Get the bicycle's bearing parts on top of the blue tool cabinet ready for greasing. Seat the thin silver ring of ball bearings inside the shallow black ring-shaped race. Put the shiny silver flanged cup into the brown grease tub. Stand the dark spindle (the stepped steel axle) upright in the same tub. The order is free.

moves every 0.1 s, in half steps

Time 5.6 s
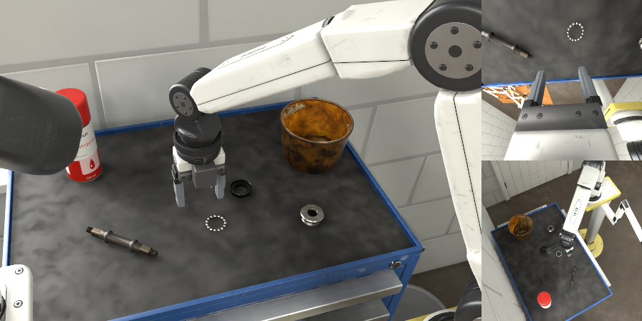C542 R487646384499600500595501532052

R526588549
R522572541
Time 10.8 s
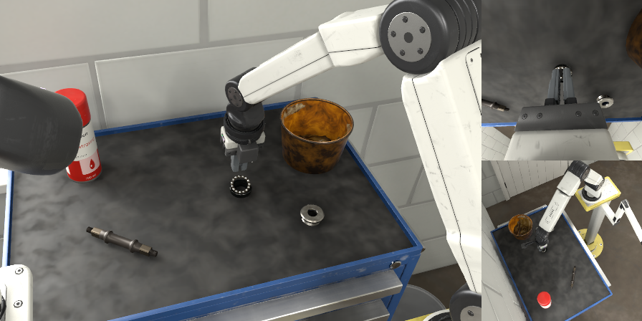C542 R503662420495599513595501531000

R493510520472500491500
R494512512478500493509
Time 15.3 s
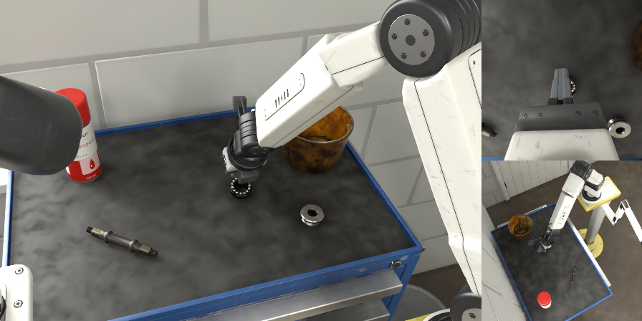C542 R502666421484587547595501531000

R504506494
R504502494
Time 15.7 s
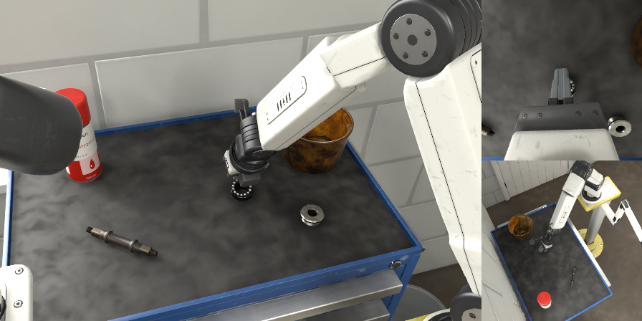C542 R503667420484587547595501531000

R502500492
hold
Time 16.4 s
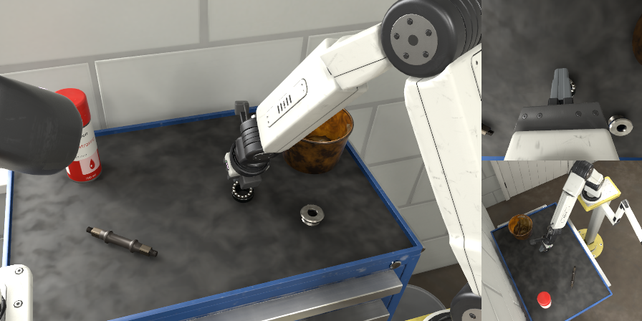C542 R503667419484587547595501531000

R500506498
R502504496
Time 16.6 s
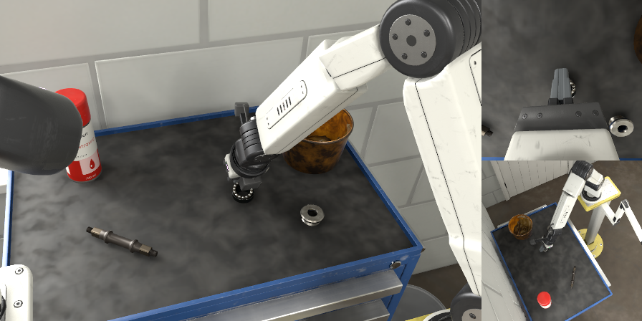C542 R503668419484587547595501531000

R502502496
R502500496
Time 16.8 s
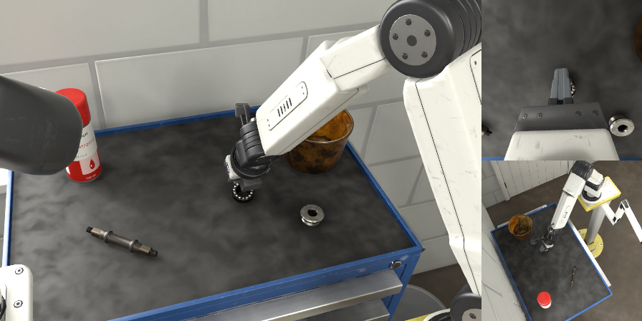C542 R503668418484587547595501531000

R502500494
hold
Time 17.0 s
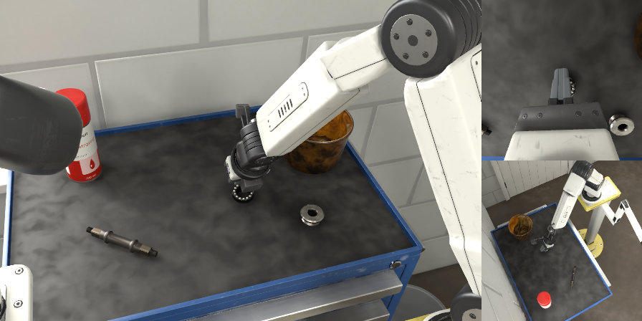C542 R503668418484587547595501531000

hold
hold
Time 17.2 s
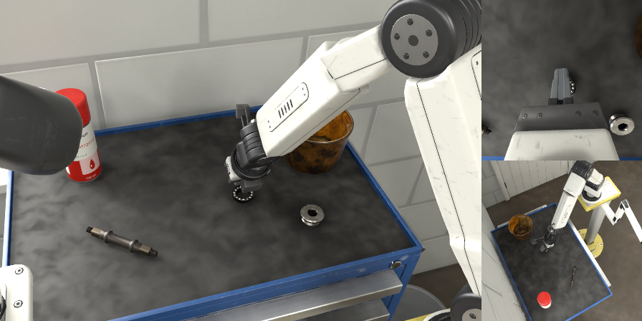C542 R503668417484587547595501531000

hold
R500486504
R500470504498500500514
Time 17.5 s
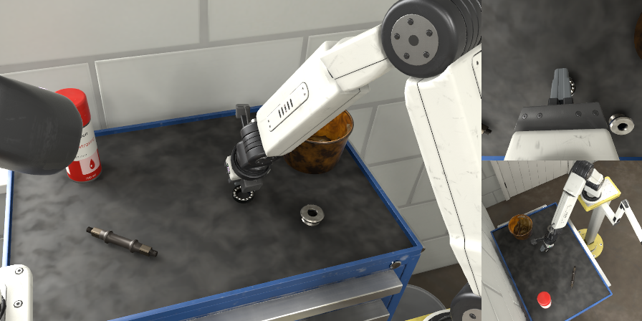C542 R503668417484587547595501531000

R510466498494498498513
R520472487490496496529
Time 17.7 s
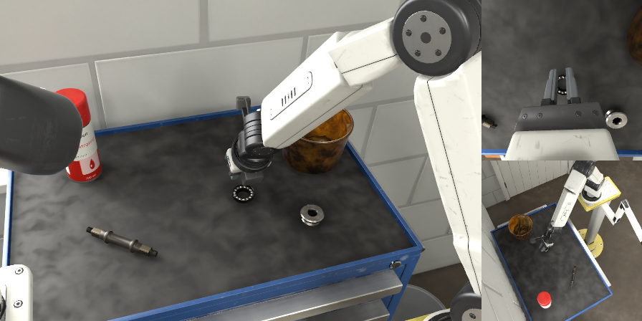C542 R504663418484588545595501531014

R531478477486494495500
R539480472482492493540
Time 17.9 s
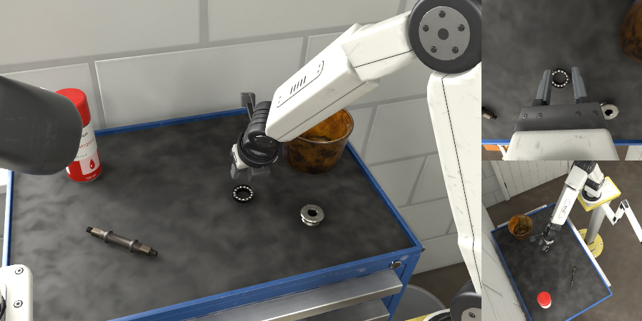C542 R506662416485589542595501532031

R551482468478492491500
R561486464474490491500
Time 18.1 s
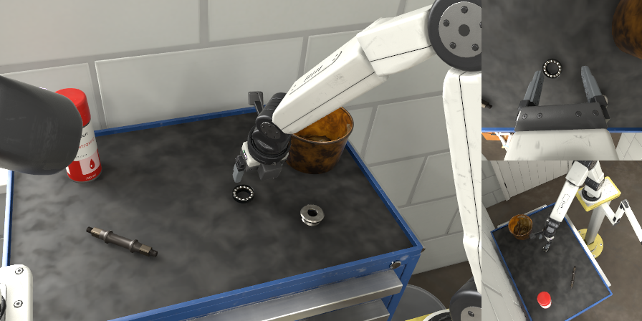C542 R512659412487593533594501535061

R568490457472488489500
R576492453469486487500
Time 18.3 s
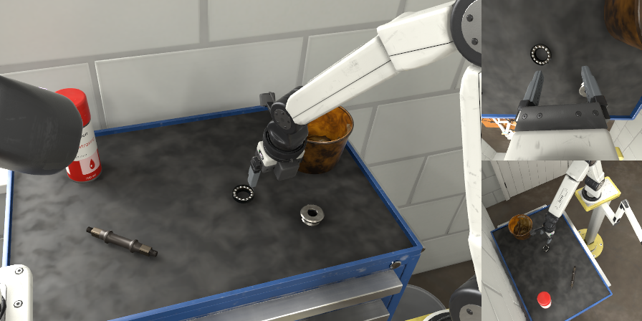C542 R519658408489597523592501539061

R576496453469488485500
R572502455469488487500
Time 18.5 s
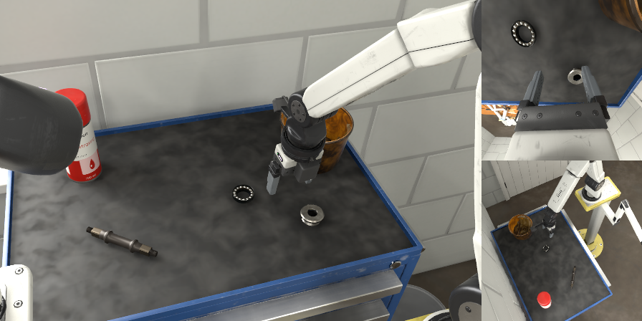C542 R527658403493599512590501543061

R557508466478490489500
R541510476484494491500
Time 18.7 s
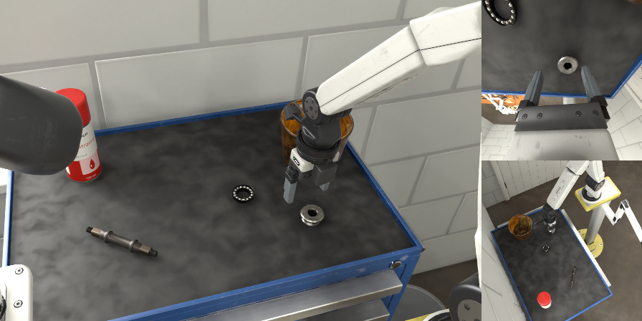C542 R532658400496600505589502546061

R522508487
hold
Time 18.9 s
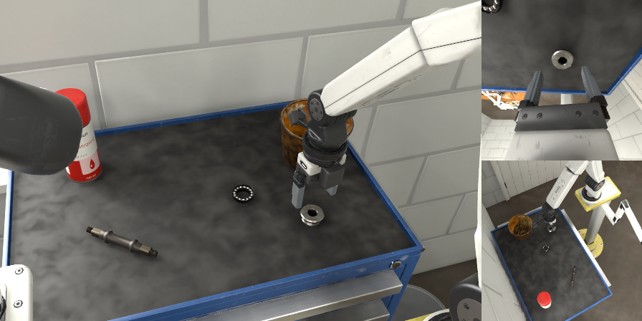C542 R536659398499600500588501547061

hold
hold
R500514500
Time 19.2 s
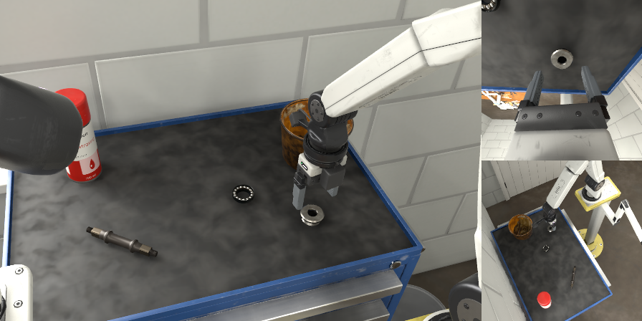C542 R536659398499600500588501547061

R500530500
R502540500
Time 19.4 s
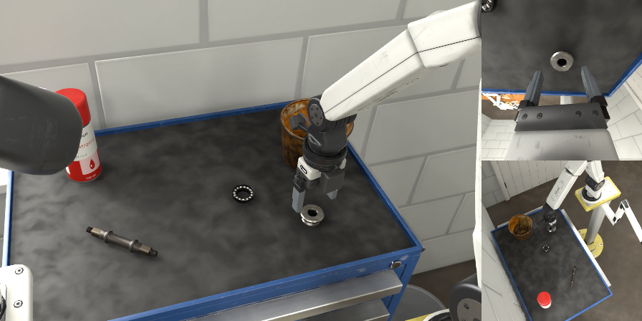C542 R536661398499600500588501547061

R502538500
R502530500
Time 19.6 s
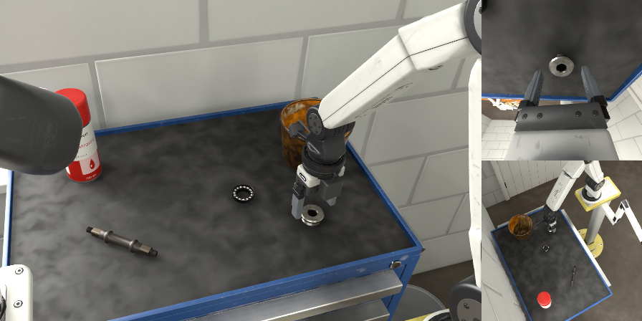C542 R536665398499600500588501547061

R500520500
hold
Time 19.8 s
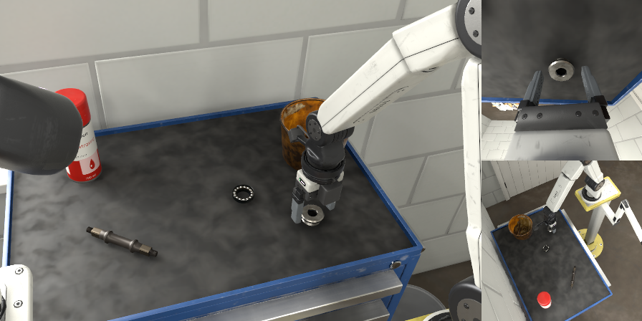C542 R537669398499600500588501547061

hold
R500500500
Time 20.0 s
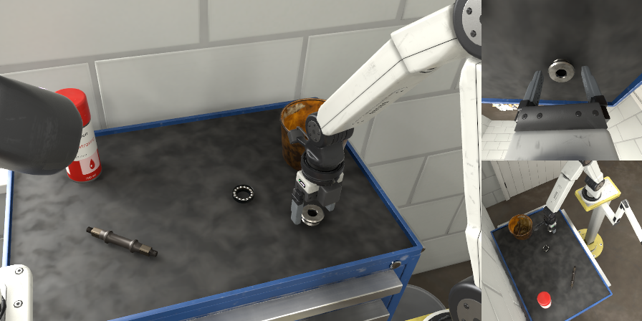C542 R536669398499600500588501547061

R500500500500500500473
hold
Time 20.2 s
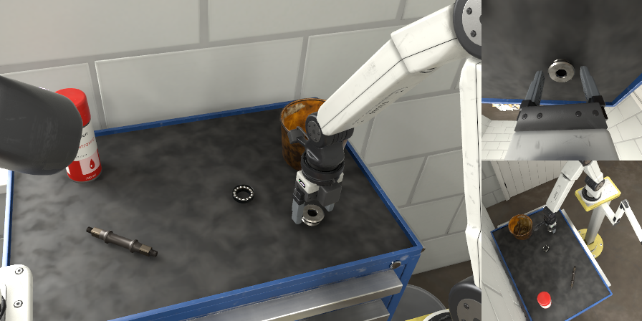C542 R536669398499600500588501547046

hold
hold
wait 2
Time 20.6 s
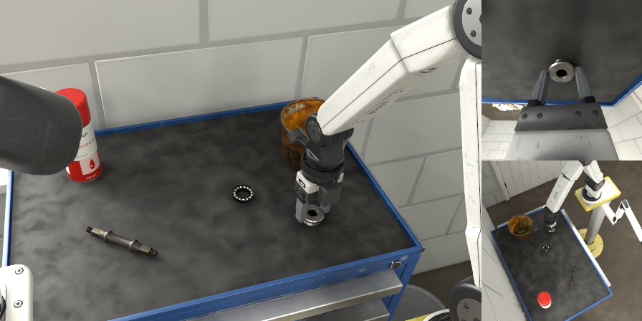C542 R536669398499600500588501547042

R500478502500498500490
R498452506
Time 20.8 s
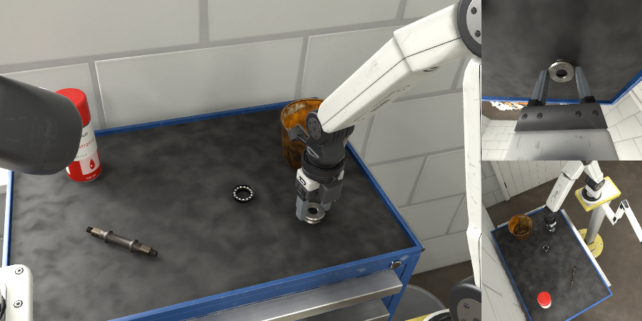C542 R537668398499600500588501547042

R499426520500496500500
R499414536500494500500
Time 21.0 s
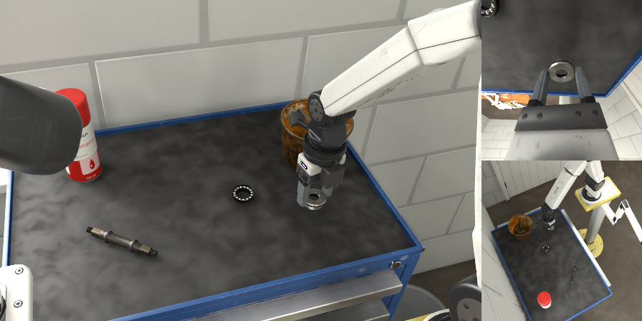C542 R536658400499600500587501549042

R498412556500492500500
R497418572500492500500
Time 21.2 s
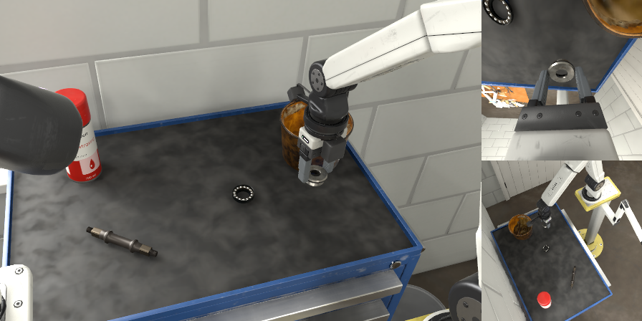C542 R536649407499600500586501552042

R497430586500492500500
R498444596500492500500
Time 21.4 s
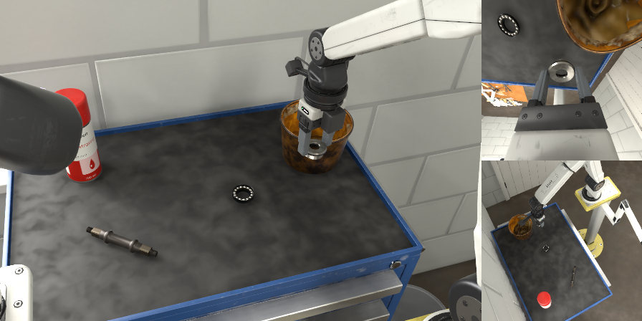C542 R536642416499600499584501554042

R498462602500492500500
R496476604500490500500
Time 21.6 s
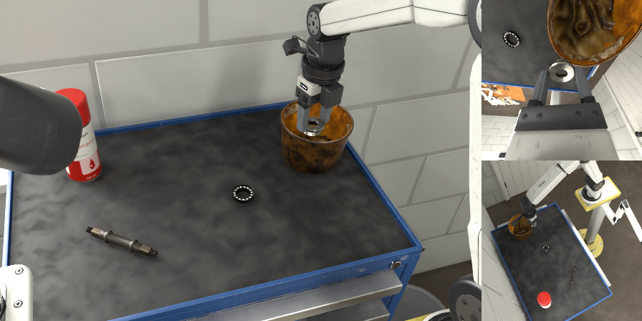C542 R535638426499600499582502557042

R496496602500492500500
R496514594500492500500
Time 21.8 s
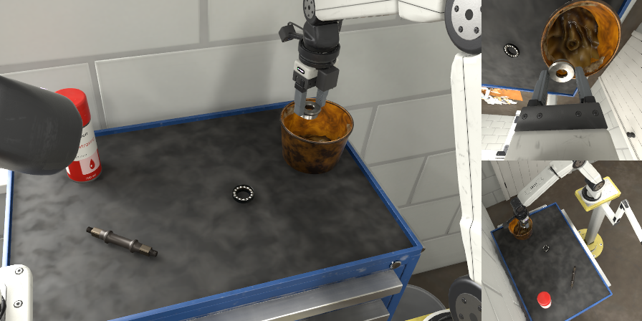C542 R535638437499600499581502559042

R499524568
R500526540502496500500
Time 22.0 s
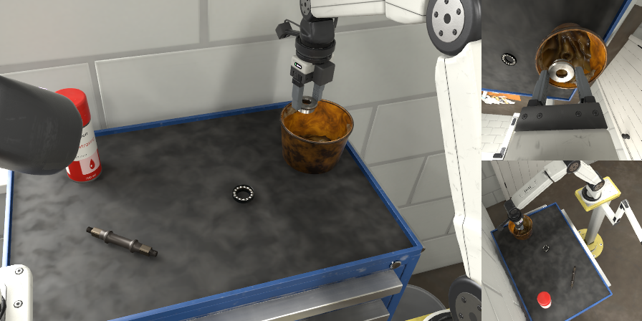C542 R535640442499600498580502560042

R501516518
hold
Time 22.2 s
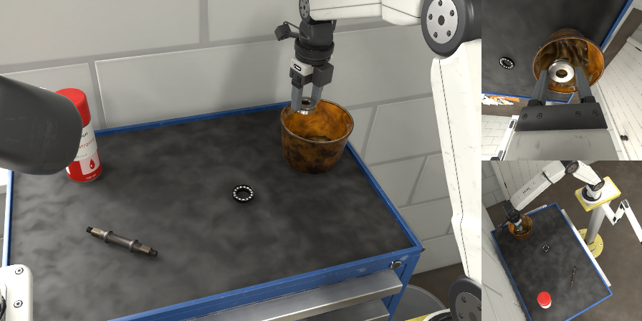C542 R535642444499600499579501561042

hold
hold
R500516498
